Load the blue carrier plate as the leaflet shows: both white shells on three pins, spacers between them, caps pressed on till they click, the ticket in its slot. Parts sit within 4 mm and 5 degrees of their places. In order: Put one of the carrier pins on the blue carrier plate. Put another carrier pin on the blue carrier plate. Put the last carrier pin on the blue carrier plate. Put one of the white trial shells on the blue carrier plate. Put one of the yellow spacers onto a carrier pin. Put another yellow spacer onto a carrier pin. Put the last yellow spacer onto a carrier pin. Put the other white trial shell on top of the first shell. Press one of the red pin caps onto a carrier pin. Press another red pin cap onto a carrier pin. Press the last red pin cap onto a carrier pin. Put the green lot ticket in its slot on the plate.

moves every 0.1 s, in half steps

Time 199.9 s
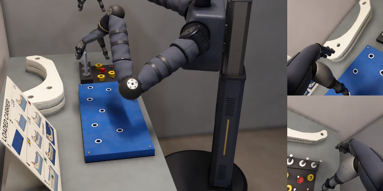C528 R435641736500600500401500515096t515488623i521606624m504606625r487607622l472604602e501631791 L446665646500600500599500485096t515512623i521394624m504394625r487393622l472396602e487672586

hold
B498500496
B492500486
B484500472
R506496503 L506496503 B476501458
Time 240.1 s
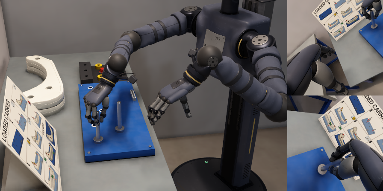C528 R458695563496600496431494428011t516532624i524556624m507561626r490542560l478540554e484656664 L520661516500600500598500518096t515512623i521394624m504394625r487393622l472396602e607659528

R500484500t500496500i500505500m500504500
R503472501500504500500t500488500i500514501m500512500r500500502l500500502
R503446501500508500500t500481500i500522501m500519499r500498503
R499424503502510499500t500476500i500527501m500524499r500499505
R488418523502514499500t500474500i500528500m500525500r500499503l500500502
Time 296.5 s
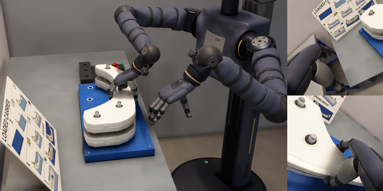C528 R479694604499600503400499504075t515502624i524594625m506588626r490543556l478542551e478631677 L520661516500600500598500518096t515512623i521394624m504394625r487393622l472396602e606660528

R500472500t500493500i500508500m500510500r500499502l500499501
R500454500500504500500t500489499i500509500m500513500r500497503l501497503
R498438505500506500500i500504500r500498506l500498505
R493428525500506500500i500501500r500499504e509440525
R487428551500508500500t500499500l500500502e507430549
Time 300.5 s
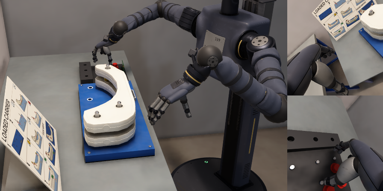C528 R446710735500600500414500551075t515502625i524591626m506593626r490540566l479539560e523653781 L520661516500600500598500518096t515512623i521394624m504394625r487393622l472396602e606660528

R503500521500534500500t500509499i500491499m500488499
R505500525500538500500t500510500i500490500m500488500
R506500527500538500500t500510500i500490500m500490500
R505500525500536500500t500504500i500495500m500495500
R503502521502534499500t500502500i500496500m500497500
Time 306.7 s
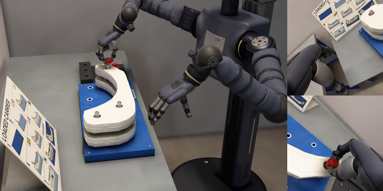C528 R459679670500600500404500470019t515530624i523563626m506564625r490543556l478541551e492634758 L520661516500600500598500518096t515512623i521394624m504394625r487393622l472396602e606660528

R499506498t500505499i500498499
R499512498r500500501l500500501
R500514500t501505499m500498499
R500514500r500499501
R498514501t501507498i499497499m500497499
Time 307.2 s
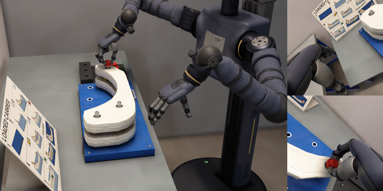C528 R459682669500600500404500470019t515529624i524563625m506565625r490543557l478541552e491635758 L520661516500600500598500518096t515512623i521394624m504394625r487393622l472396602e606660528

R500514500t501508498m500496499
R500514500t501509498i499496499r500501499l500500499
R500514500t501510497i499495498m500495498
R501514502i499495499
R501514502r500500499
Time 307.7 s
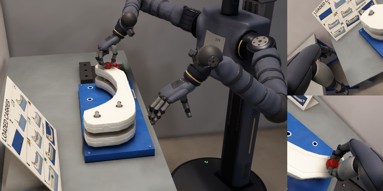C528 R458685669499600500404499470019t515529624i523562625m506564624r490543557l478541551e491636758 L520660516500600500598500518096t515512623i521394624m504394625r487393622l472396602e606660528

Rt501515496i499494499m500494499
Rt501518495i499492498m500493498
hold
Rt501513496i499494498m500494498
R501506502t500504499i500498500m500498500
R501500502t500499500i500501500m500501500
R500500500t500497500i500502500m500502500
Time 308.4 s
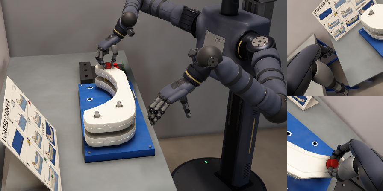C528 R458684669500600500404500470020t515528624i524563625m507564624r490543556l478541551e492636758 L520661516500600500598500518096t515512623i521394624m504394625r487393622l472396602e606660528

R500498500t500497500i500504500m500504500
R500486500500504500500t500496500i500505500m500505500
R501474502500510500500t500491500i500512500m500512501r500500503l500500503
R500458509500518500500m500509501r500499504l500499503
R500450521500526500500r500497505l501498506
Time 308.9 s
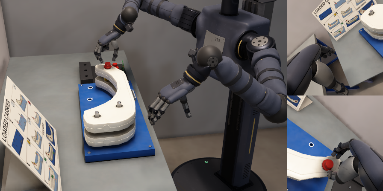C528 R458678671500600500402500480041t515519624i524575625m507576625r490542559l478541554e491634757 L520661516500600500598500518096t515512623i521394624m504394625r487393622l472396602e606660528

R502464552500532500500r500498505l501499503
R503486581500534500500r500500504l500500503
R505502598502536499500r500501503l500500502
R504512601502536499500r500500502
R502520593500534500500r500500502
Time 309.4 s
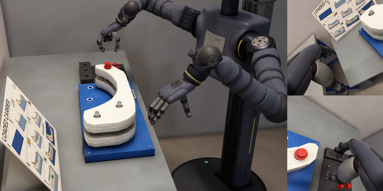C528 R459676694500600500401500513044t515518624i524576625m507576625r490541565l478540558e501639768 L520661516500600500598500518096t515512623i521394624m504394625r487393622l472396602e606660528

R503526586502534499500l501500501
R503532586502536499500r500500501
R505536589502536499500
R503540590500536500500e559536531
R503542590500536500500e560536528
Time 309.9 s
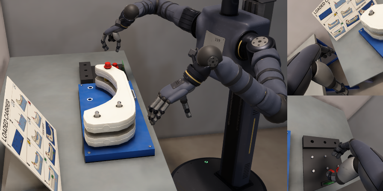C528 R460686718500600499411500545044t515518624i524576625m507576625r490541566l479540559e516648778 L520661516500600500598500518096t515512623i521394624m504394625r487393622l472396602e606660528

R503542590501536502500
R505542589503536501500
R503544590502536499500
R499544588500536500500
R500550576500532500500e534514508
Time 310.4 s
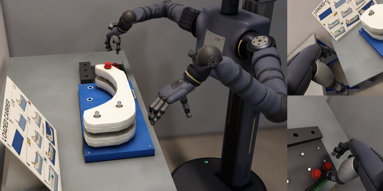C528 R460698742500600499431500572044t515518624i524576625m507576625r490541566l479540559e531654784 L520661516500600500598500518096t515512623i521394624m504394625r487393622l472396602e606660528

R501554559502528499500e522510506
R502558536503516501500e513504502
R501558518501506502500e508498502
R502548508e503498501
R503534501
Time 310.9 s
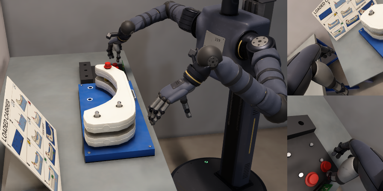C528 R460712750500600500439500579044t515518624i524576625m507576625r490541566l479540559e535655785 L520661516500600500598500518096t515512623i521394624m504394625r487393622l472396602e606660528

R501516497
hold
hold
hold
R499506503
R498516501
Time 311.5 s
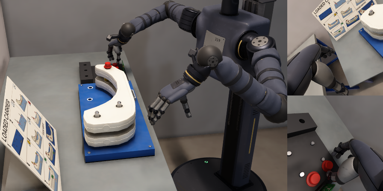C528 R460715750500600500439500579044t515518624i524576625m507576625r490541566l479540559e534655785 L520661516500600500598500518096t515512623i521394624m504394625r487393622l472396602e606660528

R500522500
R500522500
R500520500
R502516499
hold
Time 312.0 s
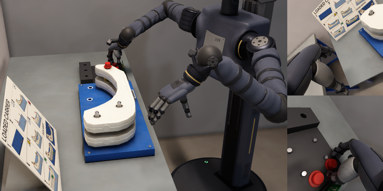C528 R461720749500600500439500579044t515518624i524576625m507576625r490541566l479540559e533654785 L520661516500600500598500518096t515512623i521394624m504394625r487393622l472396602e606660528

R500502500
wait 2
R499500498t500508500i500491500m500492500
Rt500512500i500488500m500488500
R499500498t500511500i500489500m500489500
Rt500504499i500497499m500498499
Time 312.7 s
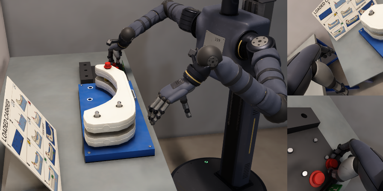C528 R460720749500600500439500579023t515527624i524566626m507566625r490541566l479540559e532654784 L520661516500600500598500518096t515512623i521394624m504394625r487393622l472396602e606660528

Rt501517495i499492497m499492497r500500498l500500499
R500498500t503530488i498485495m499486494r500500497l500500497
R500488500t504533486i497483494m499483493
R502474499t502523491i498488496m500487494r500500497
R502456499t502520492m500488495r500500497l501501498
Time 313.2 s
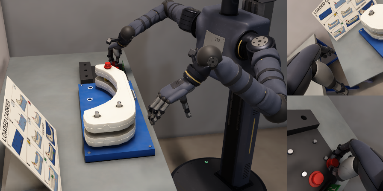C528 R460717749500600500439500579017t516532623i523563625m506565625r490541563l479540556e533654785 L520661516500600500598500518096t515512623i521394624m504394625r487393622l472396602e606660528

R502440496500498500500t501518494i499490497m500490496l501501498
R501424481500494500500t501516495i499492498m499491497r500500497l501501498
R502414460499488498500t501514496i499493498m499492497l500500498e484502495
R504424434499480498500t501515495i498493498r500501497l500500498e464500488
R505440416500472500500t501516495i498492498l500500498
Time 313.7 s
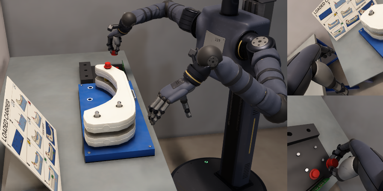C528 R461698740500600500432500573018t515531623i524563625m506565625r490541559l479541553e531654784 L520661516500600500598500518096t515512623i521394624m504394625r487393622l472396602e606660528

R508448408500468500500t501519494i498489497m500488496r500501498
R508452406500468500500
R509454403500468500500t501518494m500489496r499501499l500501499
R508454401500470500500t501517494i499491497m500491496r499501499
R508454401499470498500t500516496i499493498m500492497
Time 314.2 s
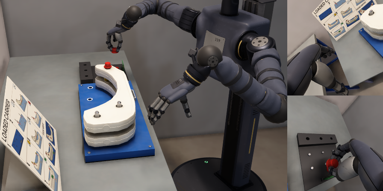C528 R464684715499600500413499550017t515531624i524562625m506564625r490542557l478541551e514647777 L520661516500600500598500518096t515512623i521394624m504394625r487393622l472396602e606660528

R508458401499468498500t500509498i499496499m501495498r500501499
R508464401500468500500t500510498e435456450
R508470401500468500500t500508498i499497499m500496498
R507478399500468500500t500507498
R509490398499468498500i500498500m500496499
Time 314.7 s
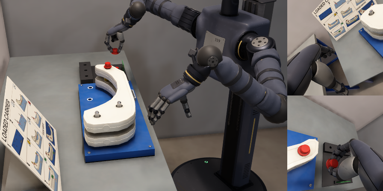C528 R466675687500600501402499522019t515530624i523563625m506564625r490543556l478542551e495635762 L520661516500600500598500518096t515512623i521394624m504394625r487393622l472396602e606661528

R510496396497468499500i500497499
R510500396497468499500t501511497i499495499m500494498
R509500394500468500500
R509498391500468500500
R509496391498470501500t500510498e466474416
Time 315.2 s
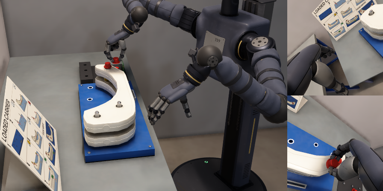C528 R469675658500600501400500492019t515530624i523563625m506564625r490543556l478542551e482627740 L520661516500600500598500518096t515512623i521394624m504394625r487393622l472396602e606661528

R510498393498470501500e471476417
R510500393498468501500t500508498i500496499m500495498
R508504392497468499500i500497499
R507504390497468499500t500506498i500498499m500496498
R508504389498470501500t500505499m500497499r500500501l500500501
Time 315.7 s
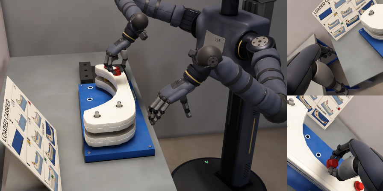C528 R472675628500600501407501463019t515529624i524563625m506564625r490543556l478542551e476623716 L520661516500600500598500518096t515512623i521394624m504394625r487393622l472396602e606660528

R508502392498470501500t501506499
R505498396498468501500t501510497i499496499m500495498
R506498398498468501500t501511497m500494498
R506498398498470501500t501511497i499495499m500493498r500500499l500500499e505500424
R508500401498470501500e509502426
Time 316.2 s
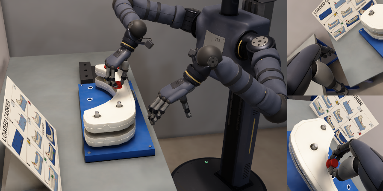C528 R474675599500600501422501437018t515530624i524563625m506564625r490543557l478542552e476624694 L520661516500600500598500518096t515512623i521394624m504394625r487393622l472396602e606660528

R509502410498472501500
R505506433498480501500
R500512459497488499500t500509498i499496499m500494498
R497518483497494499500t500508498m500495498
R497518495t500507498i499497499
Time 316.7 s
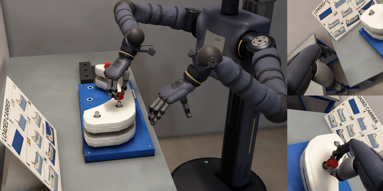C528 R476678583500600500434501425019t515530624i524563625m507564625r490543556l478542551e478627681 L520661516500600500598500518096t515512623i521394624m504394625r487393622l472396602e606660528

R499512498t500506498
Rt500506499i499498499m500496498r500500501l501500501
Rt501507498
Rt501511498i500496499m499495498
Rt501513497i500495499m499494498
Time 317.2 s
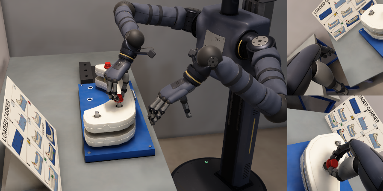C528 R476679583500600500434500425019t515529624i523563625m507564625r490543557l478542552e477628681 L520661516500600500598500518096t515512623i521394624m504394625r487393622l472396602e606660528

Rt501514496i499494498m499493497r500500499
Rt501512496l500500499
Rt500510498i499495499m500494498
R499498503t500506499i500497500m501495499
Rt500507498
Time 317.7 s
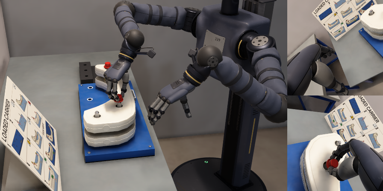C528 R476679583500600500434500425019t515530624i524562625m506564625r490542556l478542551e477627681 L520661516500600500598500518096t515512623i521394624m504394625r487393622l472396602e606660528

Rt500506498i499498499m500496498l500500501
Rt500505498m500497498r500500501
R502502499t500504500i499499500m500497499r500499502l501499502
R502504496t500505499r500499503l501499502
R502508496t500510498i500497499m500495499r500500501
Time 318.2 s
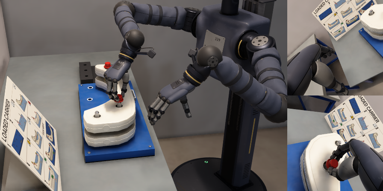C528 R476680583500600500434500425020t515529625i523563626m507564625r490542558l479541553e477628681 L520661516500600500598500518096t515512623i521394624m504394625r487393622l472396602e606660528

R502510499t500508498m500496498r500501499l500500499
R500512500t500505498i500498499l500500499
R500514500t500504499m500497499r499500500l501500500
R501514502r500499502l500500502
R501516502t501508499i499498500m499496499r500499501l500500501
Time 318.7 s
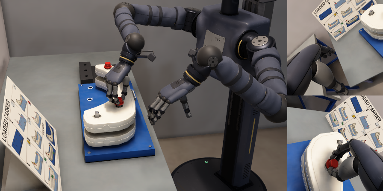C528 R476683582500600500434500425020t515529624i524563625m507564625r490542558l479541553e477629681 L520661516500600500598500518096t515512623i521394624m504394625r487393622l472396602e606660528

R500516500t501510498i499497499m499495498r500500499l500500499
R500514500t501509498l500501498
R501512502t500507498i500498499r500501498
Rm500496499
R498512501t501510497i500497499
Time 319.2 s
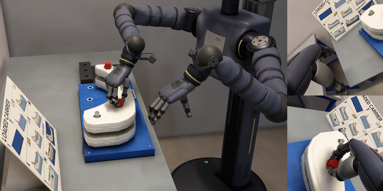C528 R476685582499600499434499425019t515529624i524562625m506563624r490542557l478542552e477630681 L520661516500600500598500518096t515512623i521394624m504394625r487393622l472396602e606660528

R498510501502500499500t501514496i499496499m500494498
Rt501516495i499495499m500493498
R500508500t500508498i499497499m500497499
R498502501t500499500i500499500m500500501
R498498501t500498500i500501500m500502500
R500496500t500497500i500503500m500503500
R500490500500502500500t500496500i500505500m500504500
R500476500500506500500t500492500i500509500m500508500r500500502l500500501
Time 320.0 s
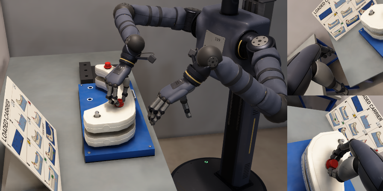C528 R476684582500600500433500426025t515526624i524565625m506566624r490542557l478542552e477630681 L520661516500600500598500518096t515512623i521394624m504394625r487393622l472396602e606660528

R499462510500514500500t500492500i500510500m500509501r500497503l501498503
R498450529500522500500t500494500i500508500m500508501r500498506l500499503
R494456559500528500500r500499505l501498505
R490476588500530500500r500500504
R488494608500532500500l501499504
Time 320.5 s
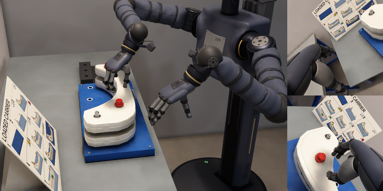C528 R475674594500600500419499441043t515518624i524576625m506576625r490540563l479539557e477623689 L520661516500600500598500518096t515512623i521394624m504394625r487393622l472396602e606660528

R489498614502532499500r500500502l500500502
R493500612502532499500r500500502
R495500609502532499500l500500501
R494500607502532499500
R492502611502530499500
